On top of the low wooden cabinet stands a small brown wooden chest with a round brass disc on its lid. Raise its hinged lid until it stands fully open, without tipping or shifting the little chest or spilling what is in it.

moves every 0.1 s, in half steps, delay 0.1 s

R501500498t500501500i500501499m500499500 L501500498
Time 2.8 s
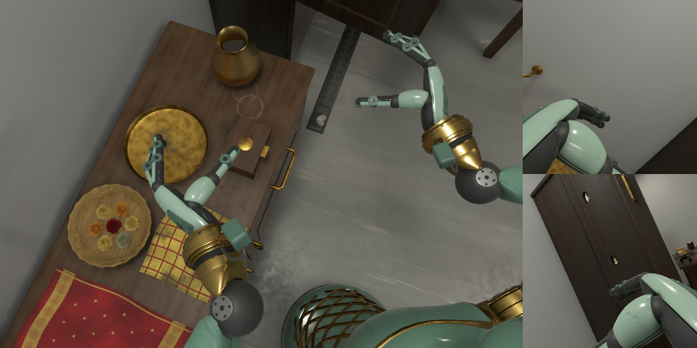C574 R536627326413522545540477589080t513490603i518589604m503590605e617623274 L475619294520522595598486483081t513510603i518411604m503411605e466626202

Rt502512501i501510495m500486500
Rt503520503i502509496m500481501
Rt504526502i503512494m499485502
Rt503522500i502512493m500482498
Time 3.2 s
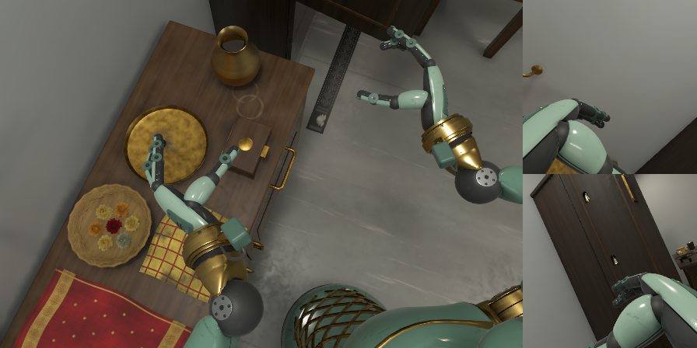C574 R536627326413522545540477589071t514503605i519597601m503576606e617623274 L475619294520522595598486482081t513510603i518411604m503411605e466626202

Ri502510493m500482496
Ri501510493m501482496
Ri501509492m501484493
Ri501510491m501485492
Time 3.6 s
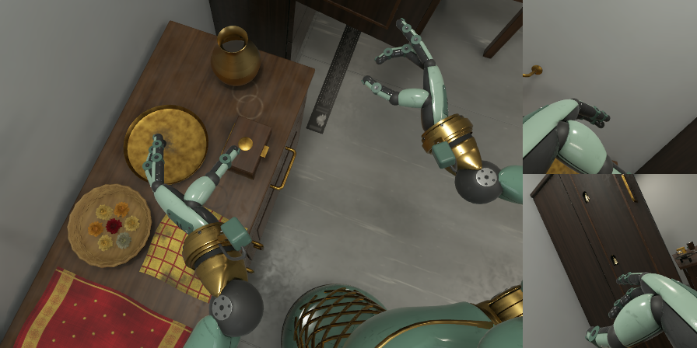C574 R536627326413522545540477589050t517520605i521608594m503557603e617623274 L475619294520522595597486482081t513510603i518411604m503411605e466626202

Ri501506494m500485491
Ri501506494m500487490
Ri501506494m500488489
Ri500505494m501489489
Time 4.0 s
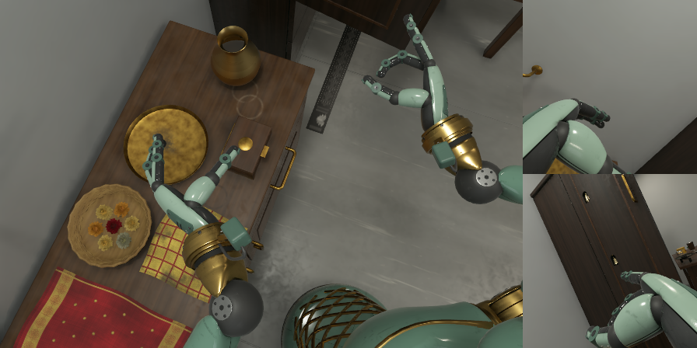C574 R536627326413522545540477589044t517521605i522617586m504538591e617623274 L475619294520522595597486482081t513510603i518411604m503411605e466626202

Rm500490488
Ri500503497m500492487
R502500497m500494488
R503500495m500497490
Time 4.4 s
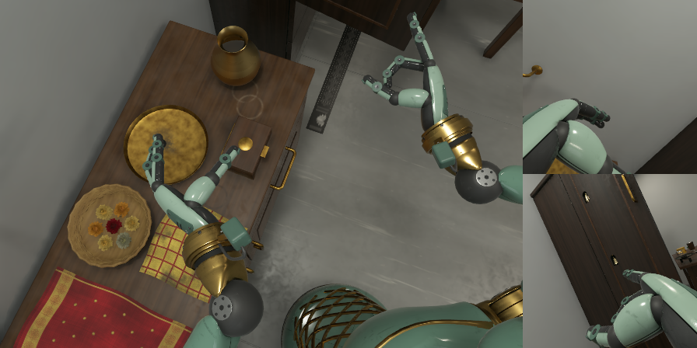C574 R536627326413522545540477589039t517521605i522620582m504526576e617623274 L475619294520522595598486482081t513510603i518411604m503411605e466626202

Ri500499500m500499492
Ri500499501m500501494
Rm500502495
Rm500502495
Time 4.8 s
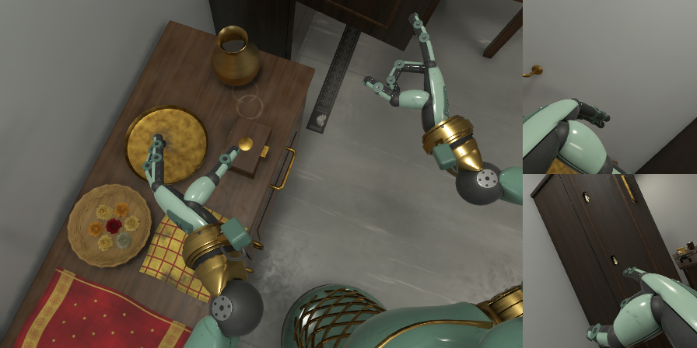C574 R536627325413522545540477589038t517521605i522620581m504524566e618623274 L475619294520522595598486483081t513510603i518411604m503411605e466626202

R501504498m500502495
R498526496497496498500m500503495e502518520
R492552493494490494500m500503496e506530529
R491578488492486493500m500503496
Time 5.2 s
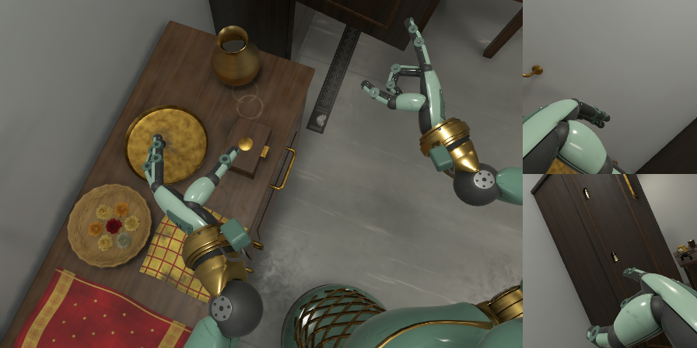C574 R535631325413524542538478590040t517521605i522620581m504528560e618624275 L475619293520522595598486483081t513510603i518411604m503411605e466626202

R489594484489484491500m500503496
R488598481487482490500m500504497
R489600479487482490500m500504497
R489600479489482491500
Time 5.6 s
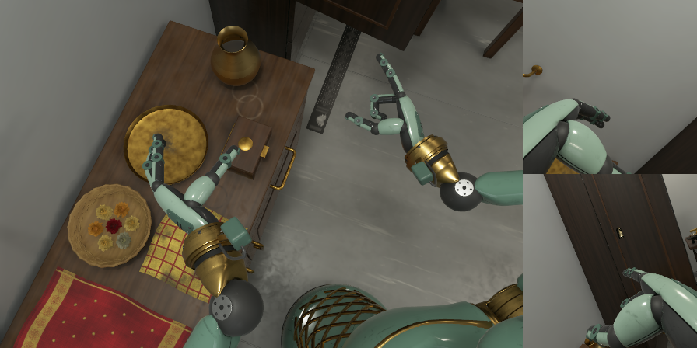C574 R532649322410532531527483595042t517521605i522620582m504531556e619631281 L475619294520522595598486483081t513510603i518411604m503411605e466626202

R491600480490482489500
R491600480488482488500
R488600481487482490500
R488600481487482490500
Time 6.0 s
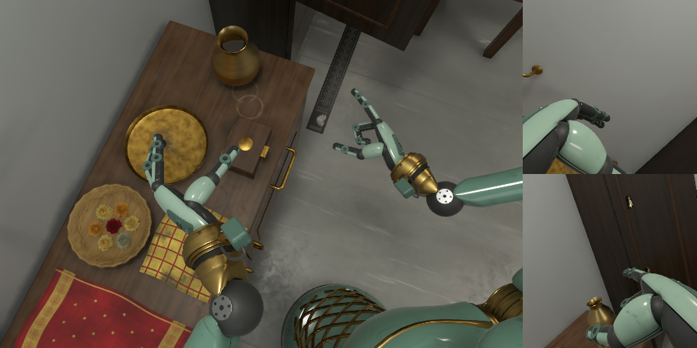C574 R530671317410540516513489599043t517521605i522620582m504534554e617639287 L475619294520522595598486483081t513510603i518411604m503411605e466626202

R488600481488482488500
R490600482488482488500
R487598483489482491500
R487600483489482491500
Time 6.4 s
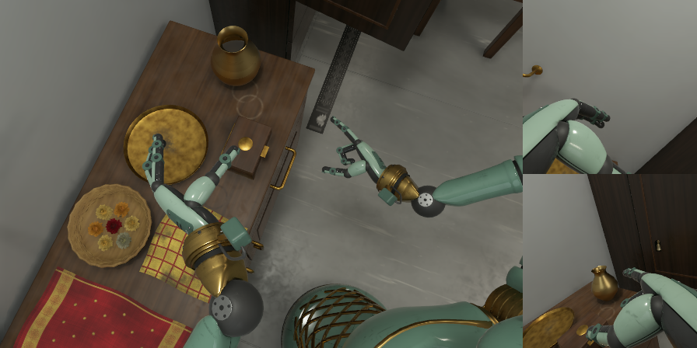C574 R527694313412548500499497600043t517521605i522620582m504534554e613649293 L475619294520522595598486483081t513510603i518411604m503411605e466626202

R486600485488482488500
R483600485488482488500
R480600486487482490500
R478598489489482491500
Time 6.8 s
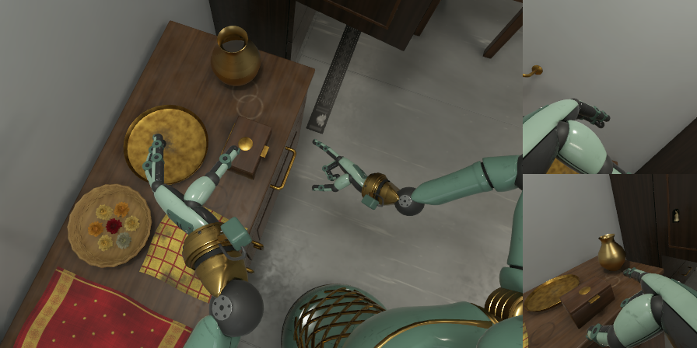C574 R523719309418554482483508598043t517521605i522620582m504534554e607660297 L475619294520522595598486483081t513510603i518411604m503411605e466626202

R476592493490484489500
R480574495492488490500
R485552498494492494500
R494526499498496496500
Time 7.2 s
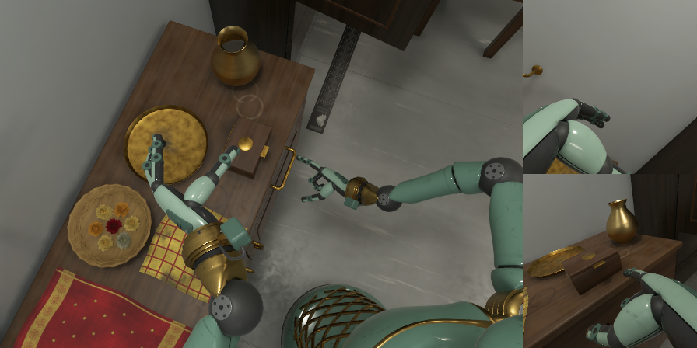C574 R518736307424557470474516595043t517521605i522620582m504534554e599672298 L475619294520522595598486483081t513510603i518411604m503411605e466626202

hold
hold
hold
hold
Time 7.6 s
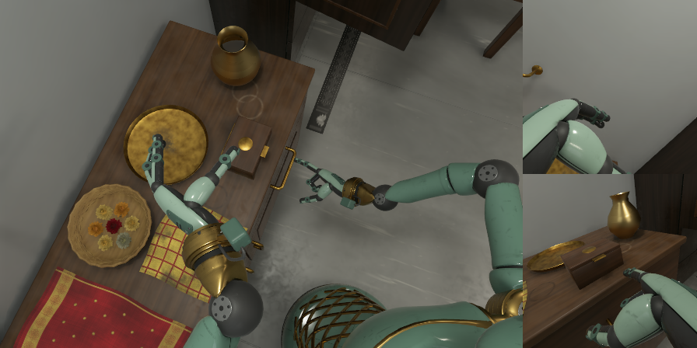C574 R518739307425558468472517595043t517521605i522620582m504534554e598675298 L475619294520522595598486483081t513510603i518411604m503411605e466626202

hold
R500498500
R499498502
hold
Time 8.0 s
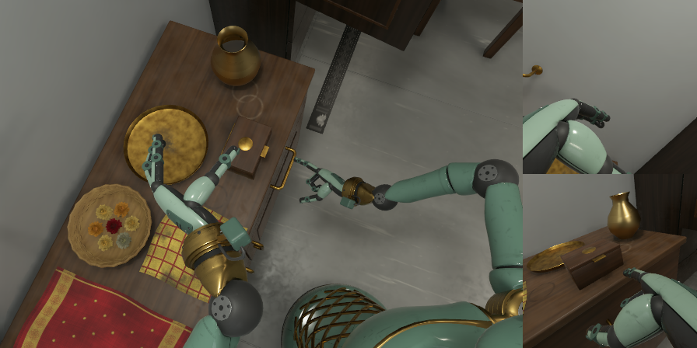C574 R517739307425558468472517595043t517521605i522620582m504534554e597674298 L475619294520522595598486483081t513510603i518411604m503411605e466626202

hold
R498502499
R474510501501500503500
R449518504500500504500
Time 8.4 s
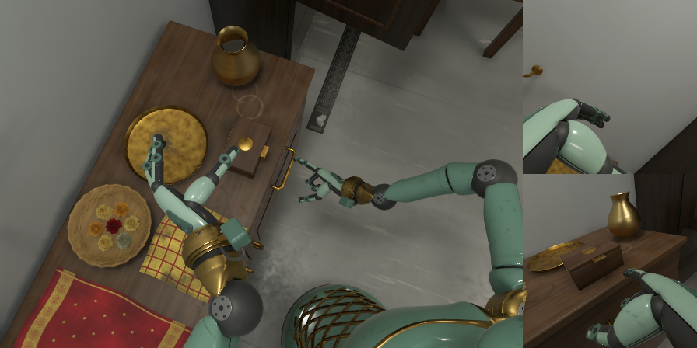C574 R516739308425558468473517595043t517521605i522620582m504534554e597675298 L475619294520522595598486483081t513510603i518411604m503411605e466626202

R438518510498502503500
R441512513498502503500
R453504512
R471496510
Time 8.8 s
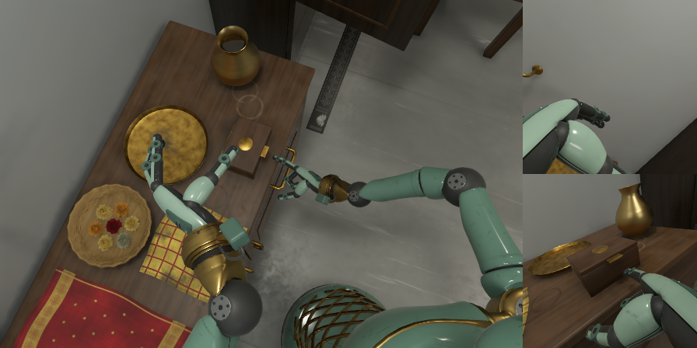C574 R505742310423555467472518594043t517521605i522620582m504534554e586681296 L474619294520522595598486483081t513510603i518411604m503411605e466626202

R485488505
R496480502
R500472500
R500468500
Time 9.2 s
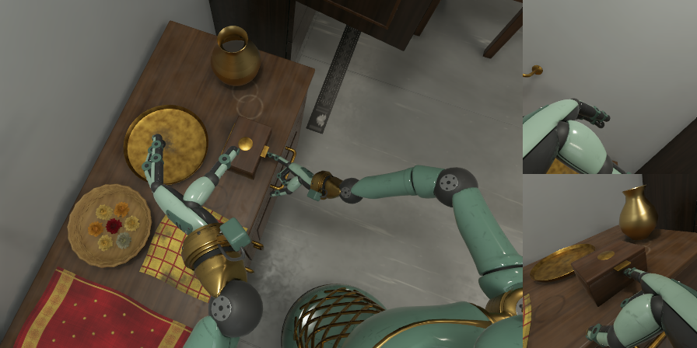C574 R500740312423555468473518595043t517521605i522620582m504534554e582679295 L475619294520522595598486483081t513510603i518411604m503411605e466626202

R497460501
R493450500499500502500i501500499
R486442503
R479442508501502503500
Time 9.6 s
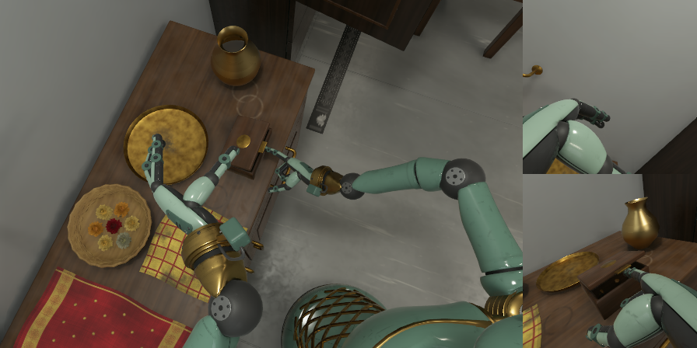C574 R498730312423555468473518595043t517521605i522620582m504534554e582671297 L475619294520522595598486483081t513510603i518411604m503411605e466626202

R468442511
R459444515498500503500
R452452518498500503500
R448464520500502504500i500500501
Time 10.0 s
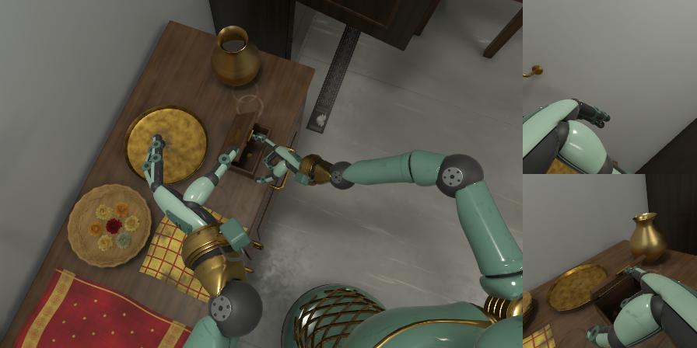C574 R490718315422553468473518595043t517521605i523620581m504534554e576662296 L475619294520522595598486483081t513510603i518411604m503411605e466626202

R449476519
R455484517501502503500
R463492515
R469496512
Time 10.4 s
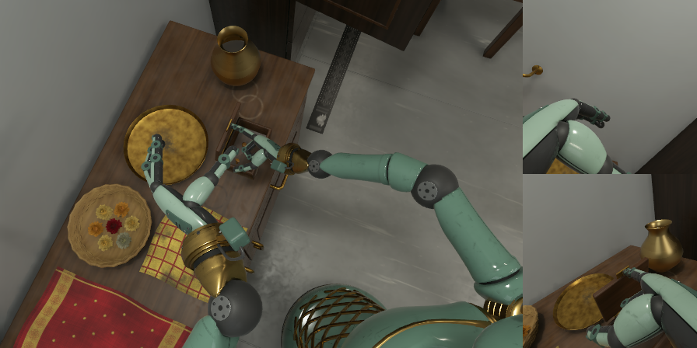C574 R479713319421552468474518595043t517521605i523620582m504534554e566662291 L474619294520522595598486483081t513510603i518411604m503411605e466626202

R479498508
R486498503
R496500500
hold
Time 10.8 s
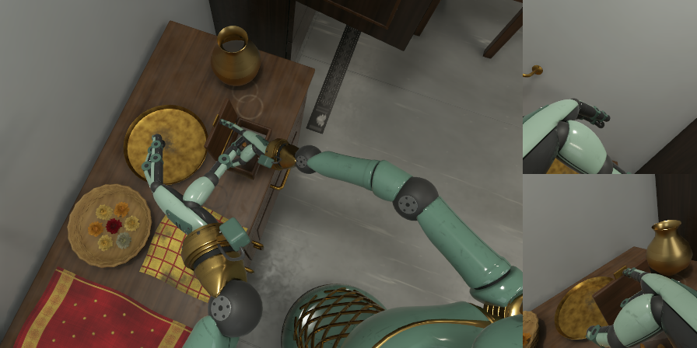C574 R474713321421552468474518595043t517521605i523620582m504534554e560666287 L475619294520522595598486483081t513510603i518411604m503411605e466626202

hold
hold
hold
hold
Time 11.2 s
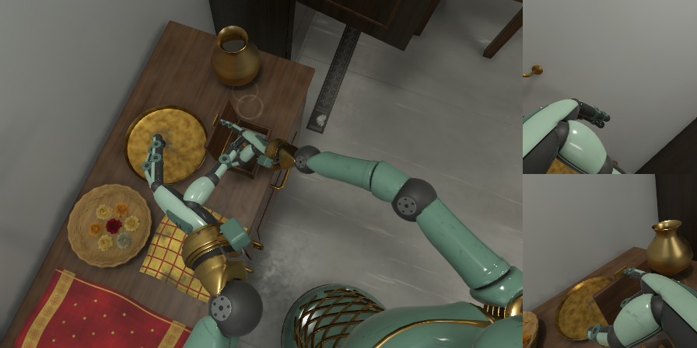C574 R474713321420552469474517595043t517521605i523620582m504534554e559666287 L475619294520522595598486483081t513510603i518411604m503411605e466626202

R508498495
hold
R508498495499500502500
hold
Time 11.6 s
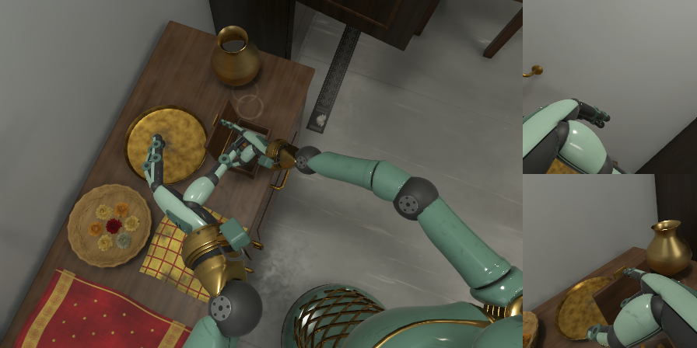C574 R474713321420552469474517595043t517521605i523620582m504534554e560666287 L475619294520522595597486483081t513510603i518411604m503411605e466626202

hold
R521492492501500498500t496493500i499492508m500498508
R541482485t496485499i495457523m500513539
R568470476499500497500t496477500i495464522m499546550
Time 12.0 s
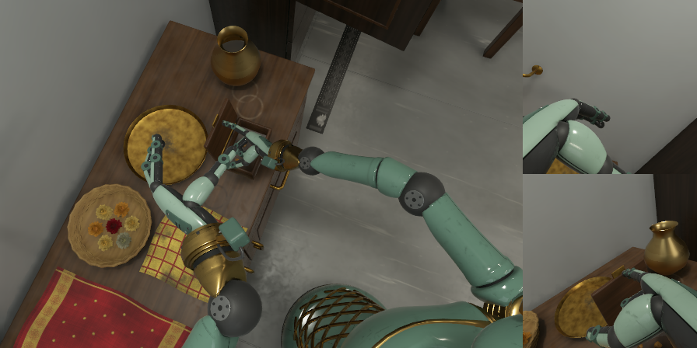C574 R477712320420552469474517595043t515519605i522616586m504532558e562664289 L474619294520522595597486483081t513510603i518411604m503411605e466626202

R585460467500498496500t499474499i497482511m499552541
R590452463502496497500t500480498i499497503m499542516
R584448464502496497500t500489498i500502500m500522501
R563454472500496496500m500511499
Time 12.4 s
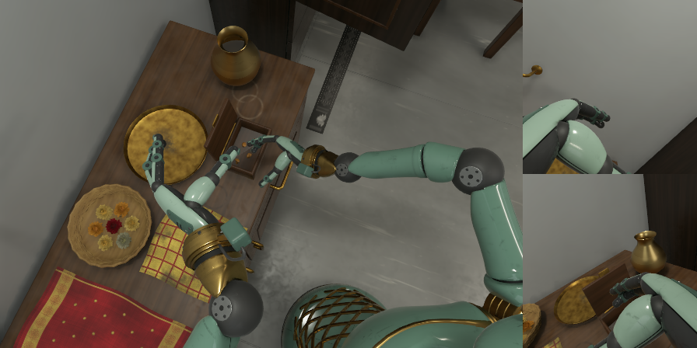C574 R494703314422554469474517595080t513492604i518590604m503581606e577648294 L475619294520522595597486482081t513510603i518411604m503411605e466626202

R542466481
R522482490499498497500
L503500499
Ri500504499
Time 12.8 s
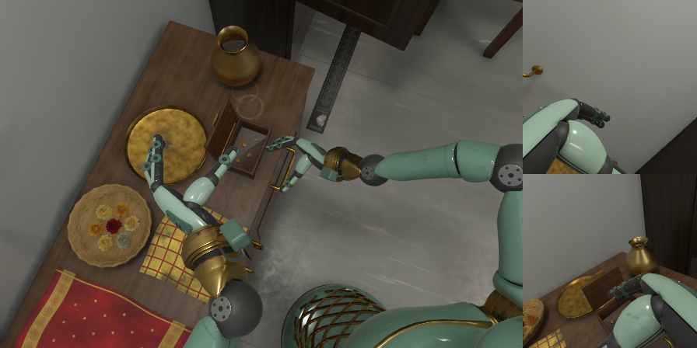C574 R502697311423556468473517595080t513490603i518585605m504589605e585639292 L475619293520522595597486482081t513510603i518411604m503411605e466626202

hold
hold
hold
hold
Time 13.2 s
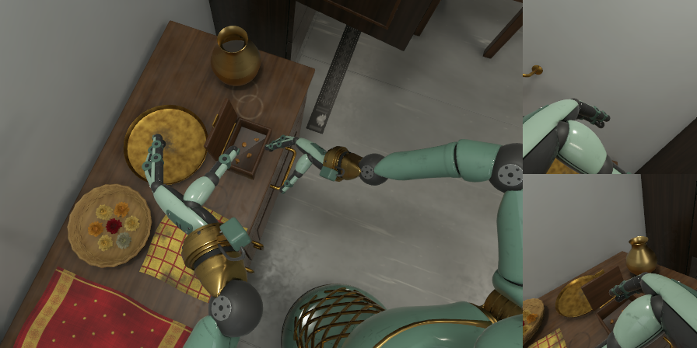C574 R502697311423556468473518595080t513490603i518588605m504590605e585638292 L475619294520522595597486483081t513510603i518411604m503411605e466626202

R502500501
hold
hold
R501498498
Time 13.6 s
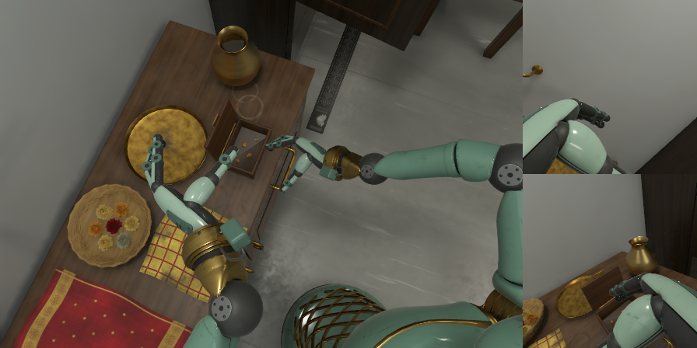C574 R502697311423556468473518595080t513490603i518588604m504590605e585639292 L475619294520522595597486483081t513510603i518411604m503411605e466626202

hold
hold
hold
hold
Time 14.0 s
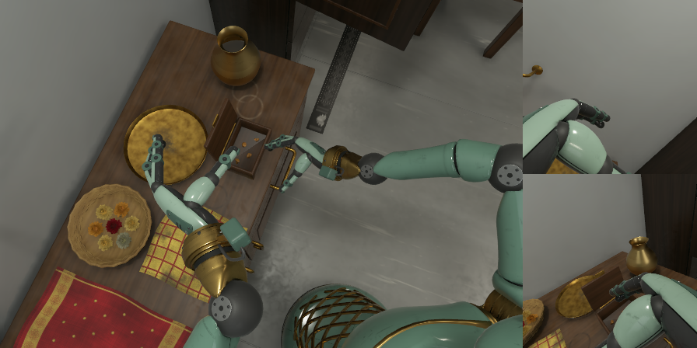C574 R501697311423556468473518595080t513490603i518588604m504590605e585638292 L475619293520522595597486483081t513510603i518411604m503411605e466626202

hold
hold
hold
hold
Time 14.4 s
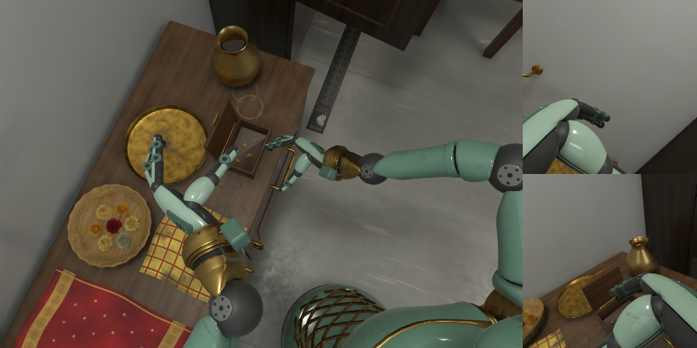C574 R501697311423556468473518595080t513490603i518588604m504590605e585638292 L475619294520522595597486483081t513510603i518411604m503411605e466626202

hold
hold
hold
hold
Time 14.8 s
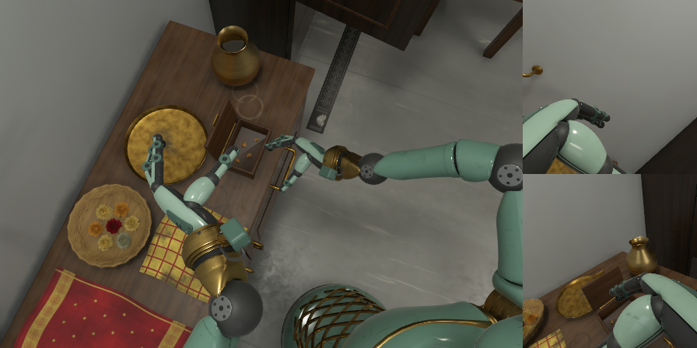C574 R501697311423556468473518595080t513490603i518588604m504590605e585638292 L475619294520522595597486483081t513510603i518411604m503411605e466626202

hold
hold
hold
hold
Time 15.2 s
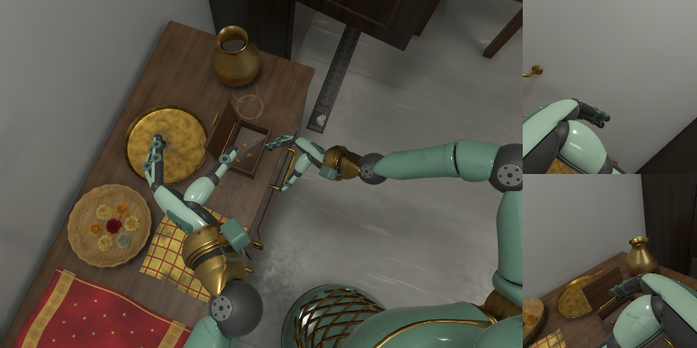C574 R501697311423556468473518595080t513490603i518588604m504590605e585638292 L475619294520522595597486483081t513510603i518411604m503411605e466626202

hold
hold
hold
hold
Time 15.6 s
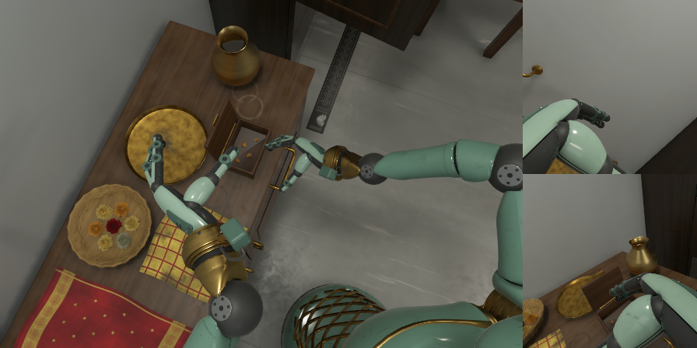C574 R501697311423556468473518595080t513490603i518588604m504590605e585638292 L475619294520522595597486483081t513510603i518411604m503411605e466626202

hold
hold
hold
hold
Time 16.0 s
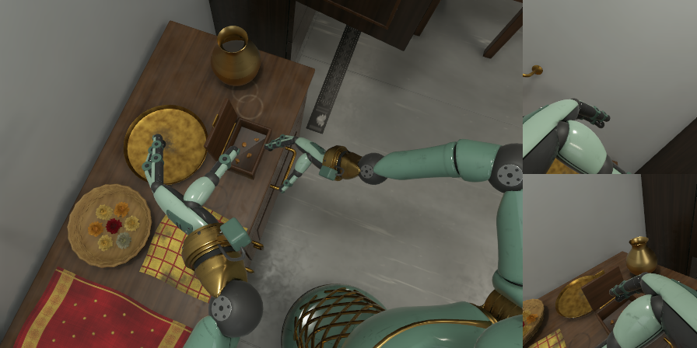C574 R501697311423556468473518595080t513490603i518588604m504590605e585638292 L475619294520522595597486483081t513510603i518411604m503411605e466626202

hold
hold
hold
hold
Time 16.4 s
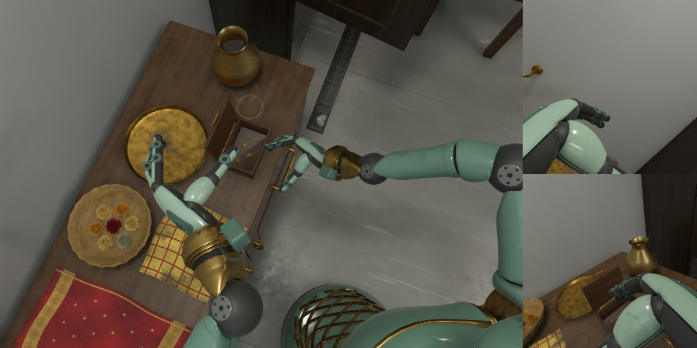C574 R501697311423556468473518595080t513490603i518588604m504590605e585638292 L475619294520522595597486483081t513510603i518411604m503411605e466626202

hold
hold
hold
hold
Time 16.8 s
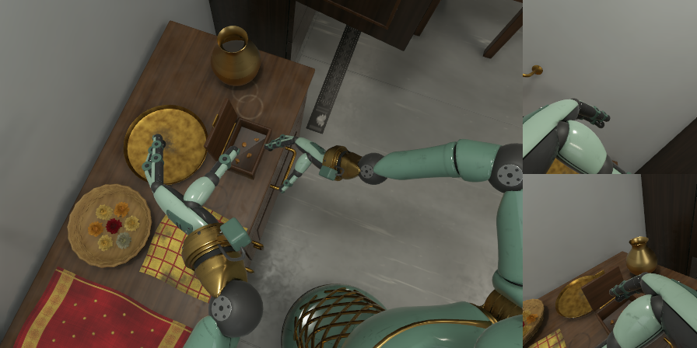C574 R501697311423556468473518595080t513490603i518588604m504590605e585638292 L475619294520522595597486483081t513510603i518411604m503411605e466626202

hold
hold
hold
hold
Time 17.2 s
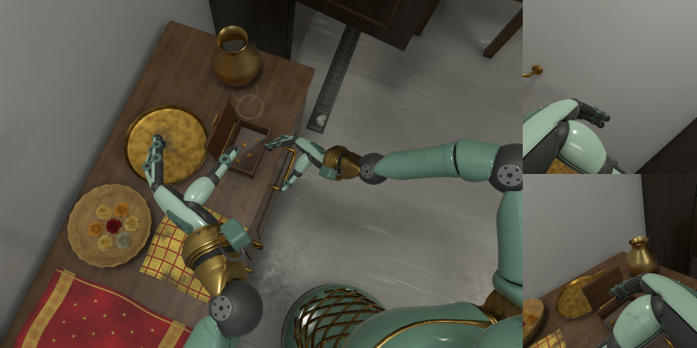C574 R501697311423556468473518595080t513490603i518588604m504590605e585638292 L475619294520522595597486483081t513510603i518411604m503411605e466626202

hold
hold
hold
hold
